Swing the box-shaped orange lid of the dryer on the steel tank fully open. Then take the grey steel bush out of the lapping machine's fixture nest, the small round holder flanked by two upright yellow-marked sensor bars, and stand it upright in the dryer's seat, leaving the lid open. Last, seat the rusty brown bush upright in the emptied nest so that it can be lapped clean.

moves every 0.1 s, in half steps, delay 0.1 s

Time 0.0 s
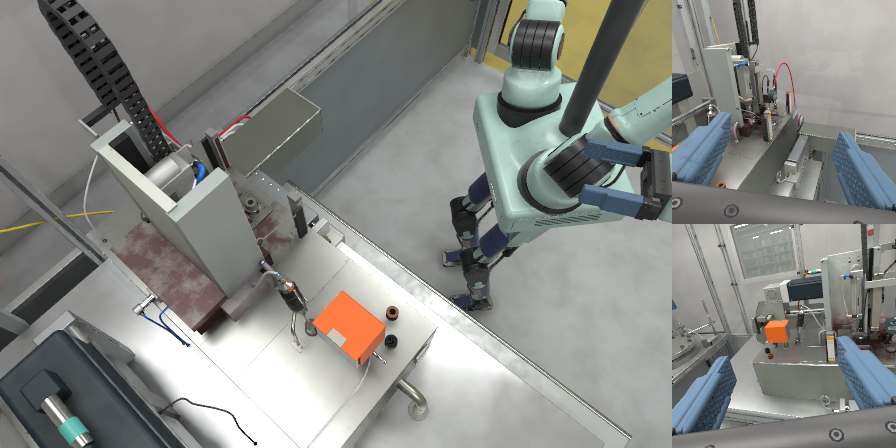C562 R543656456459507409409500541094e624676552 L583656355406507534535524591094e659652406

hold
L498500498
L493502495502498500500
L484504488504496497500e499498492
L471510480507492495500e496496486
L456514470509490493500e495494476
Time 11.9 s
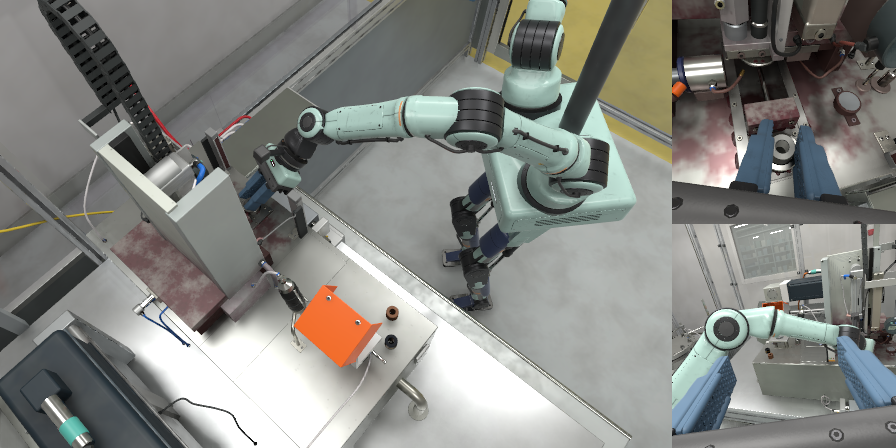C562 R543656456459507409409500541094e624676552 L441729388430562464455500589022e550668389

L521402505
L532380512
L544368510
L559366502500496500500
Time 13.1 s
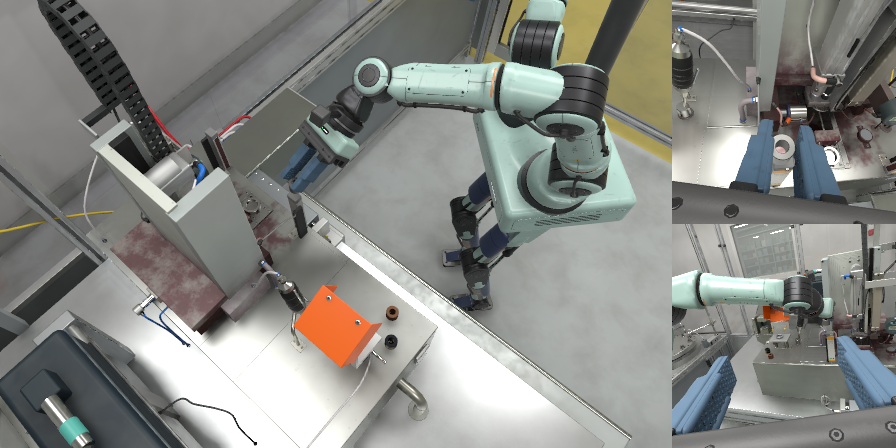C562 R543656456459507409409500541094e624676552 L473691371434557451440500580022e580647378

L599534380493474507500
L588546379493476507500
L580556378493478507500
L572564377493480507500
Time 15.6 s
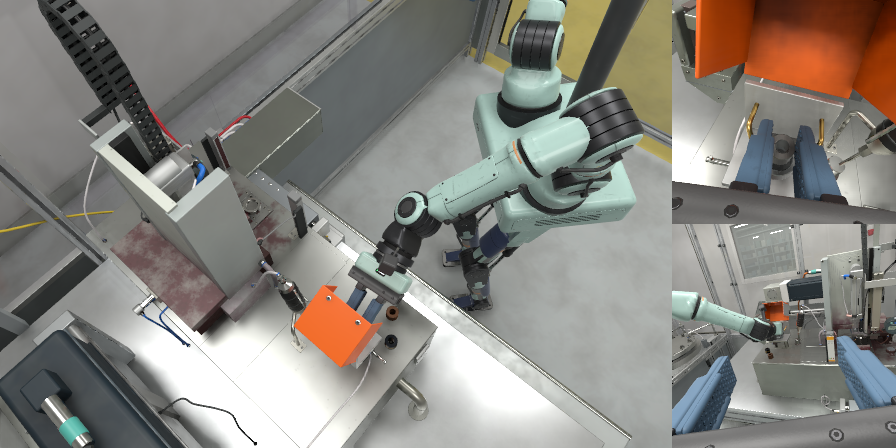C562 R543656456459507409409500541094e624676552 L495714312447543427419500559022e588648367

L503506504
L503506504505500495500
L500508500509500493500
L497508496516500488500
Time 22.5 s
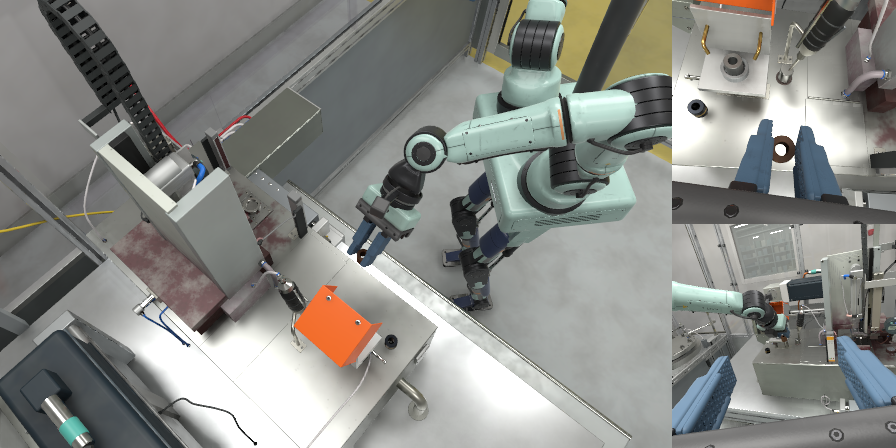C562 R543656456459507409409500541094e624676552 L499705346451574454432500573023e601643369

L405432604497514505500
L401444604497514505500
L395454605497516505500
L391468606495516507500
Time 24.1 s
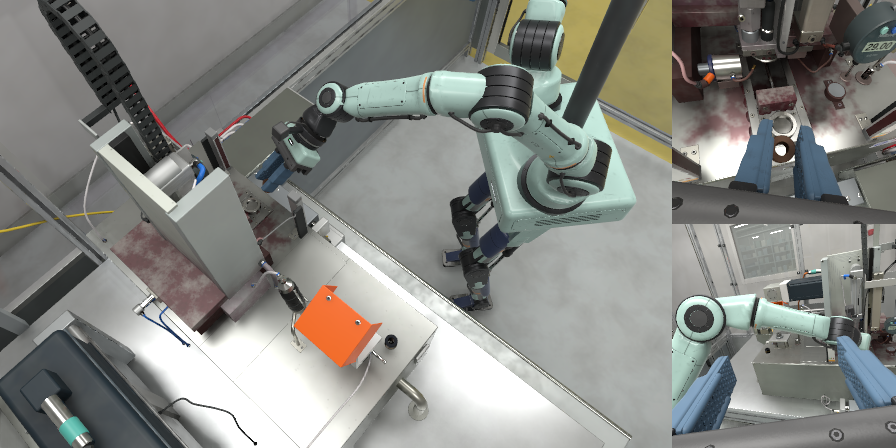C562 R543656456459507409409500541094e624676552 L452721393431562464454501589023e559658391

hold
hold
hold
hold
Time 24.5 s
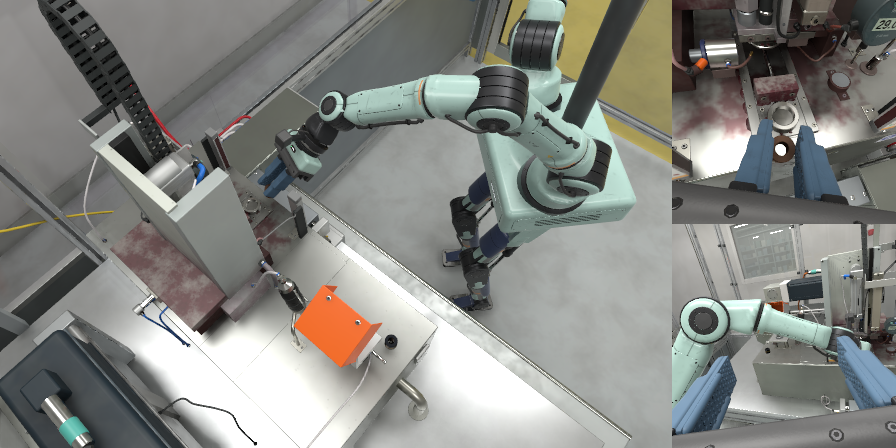C562 R543656456459507409409500541094e624676552 L452725393430562465455500589023e558659391

L489500493
L474500485
L456502476
L446502471
L448502473
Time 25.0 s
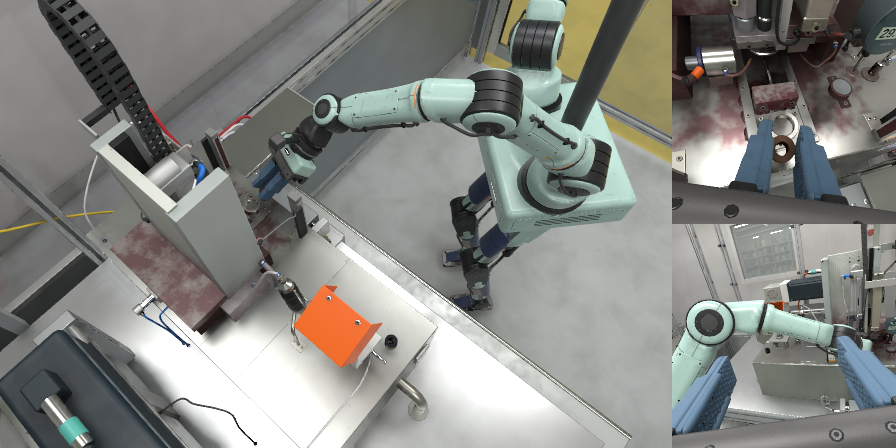C562 R543656456459507409409500541094e624676552 L448726391430562464455500589023e556661391

L457502478
L474504485
L487508494
L496508499
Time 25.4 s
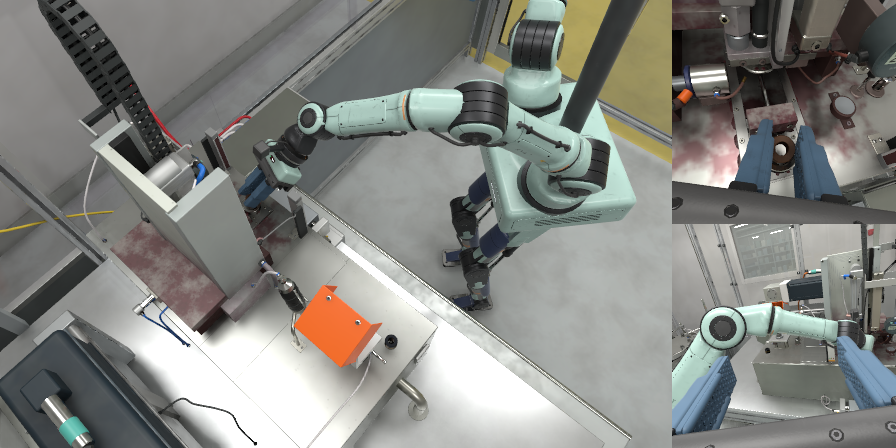C562 R543656456459507409409500541094e624676552 L441726387430562465455500589023e552666391

L500508500
L502506502
L505506503
L502506502501498496500
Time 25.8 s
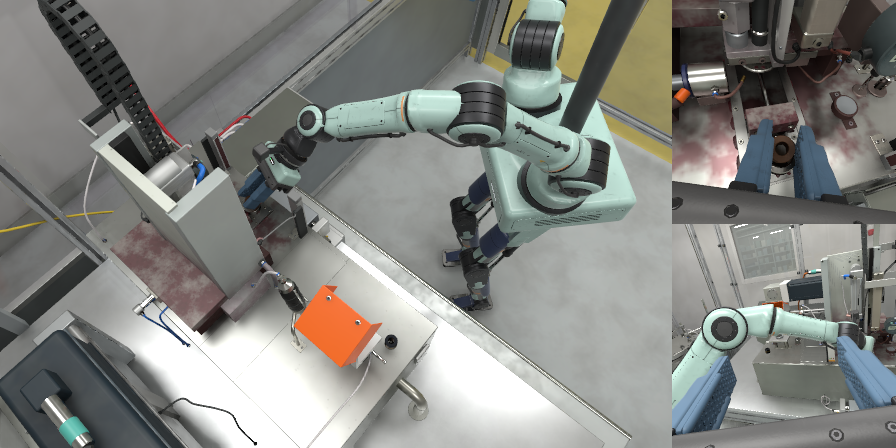C562 R543656456459507409409500541094e624676552 L441728387430562465455500589023e551667391

L500508500505498489500
L496510499510498483500
L495512497511500476500
L495510497513500476500
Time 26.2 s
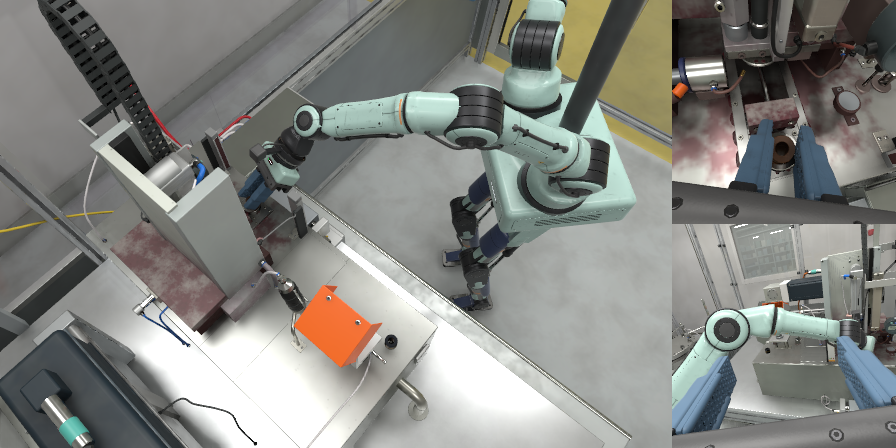C562 R543656456459507409409500541094e624676552 L441729388434567466454500589023e550668390

L495510497513502476500
hold
hold
hold
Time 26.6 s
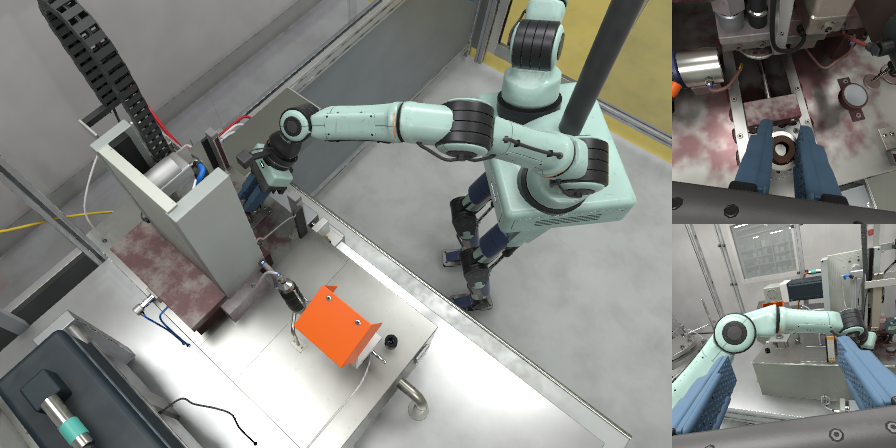C562 R543656456459507409409500541094e624676552 L441730387442576471455500589023e547673388

hold
hold
L500500500500500500515
L500500500500500500508
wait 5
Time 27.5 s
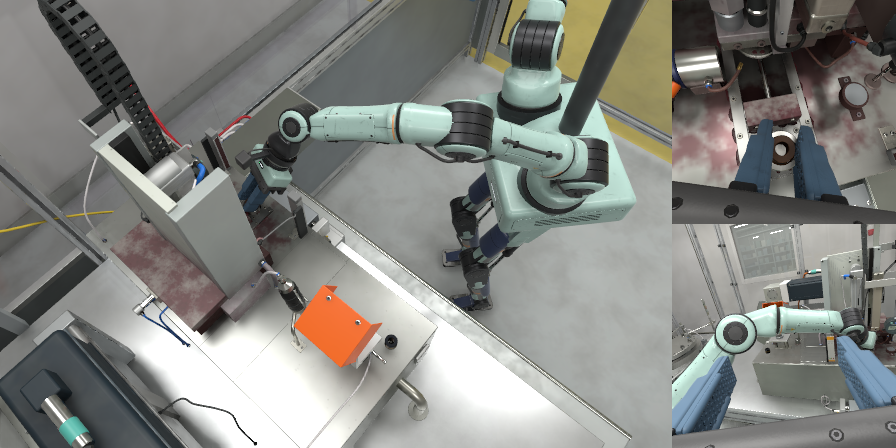C562 R543656456459507409409500541094e624676552 L441730387442576471455500589035e547673388

hold
L500498500
L506488503
L513472506500500500506
L526452513
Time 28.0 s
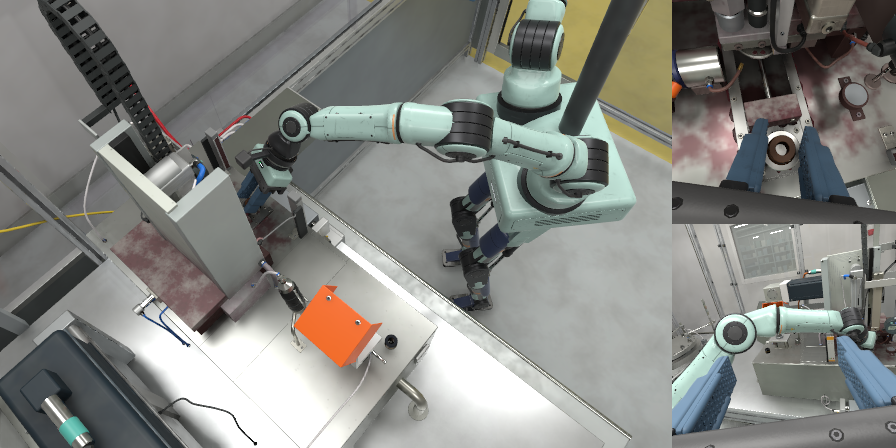C562 R543656456459507409409500541094e624676552 L441730387442576471455500589031e547673388

L537434519500500500518
L550420526
L561412532500500498512
L563414532
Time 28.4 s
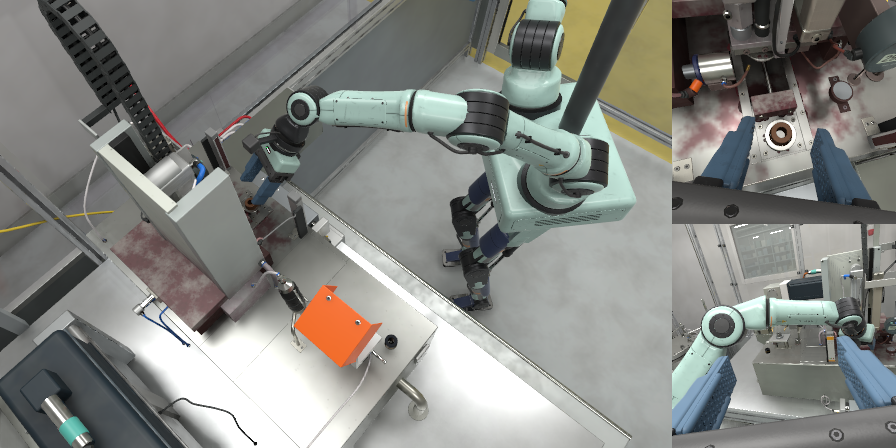C562 R543656456459507409409500541094e624676552 L447720390442576471455500589065e551667387

L559422530500500498505
L548438524
L535454517
L521474509
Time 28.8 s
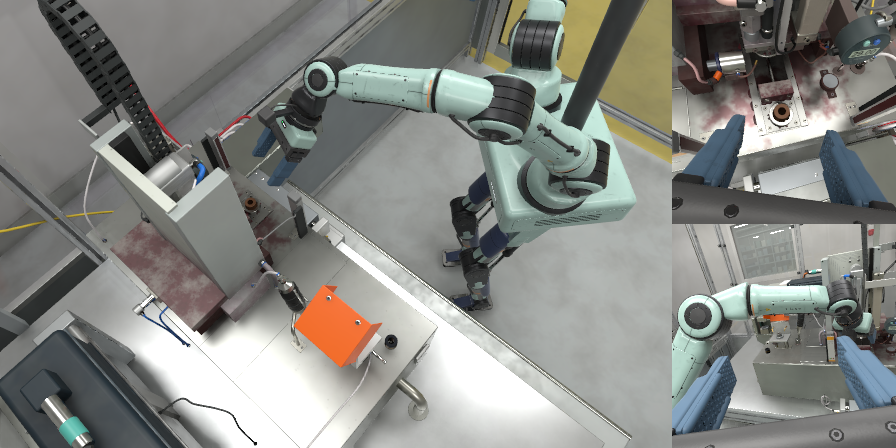C562 R543656456459507409409500541094e624676552 L455708395442576471455500589070e559659387

hold
hold
hold
hold
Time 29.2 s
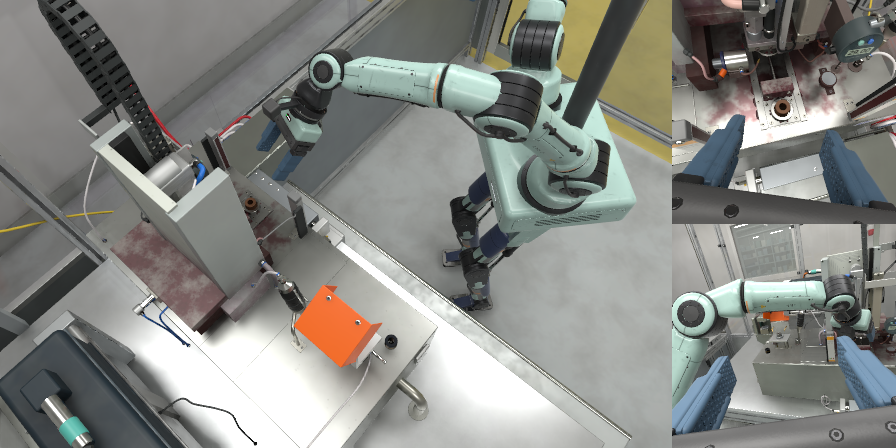C562 R543656456459507409409500541094e624676552 L457705395443577471455501589070e561657387

L500498500
hold
hold
hold
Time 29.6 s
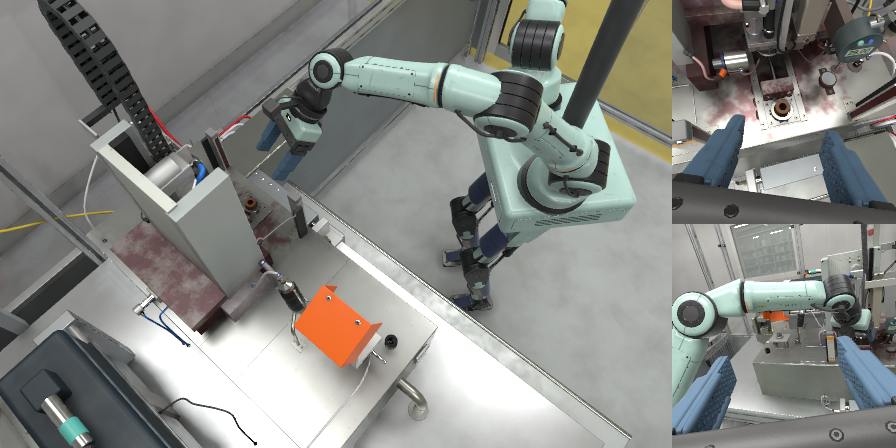C562 R543656456459507409409500541094e624676552 L457705395443577471455501589070e561657387

hold
hold
hold
hold
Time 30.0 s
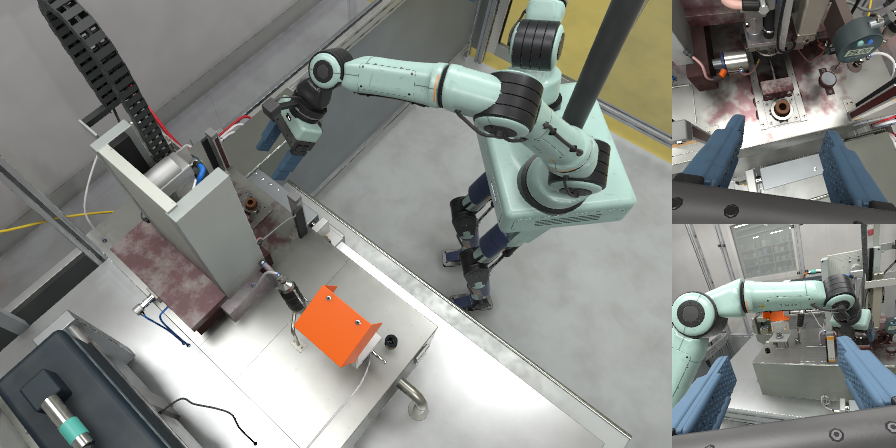C562 R543656456459507409409500541094e624676552 L457705395443577471455501589070e561657387

done
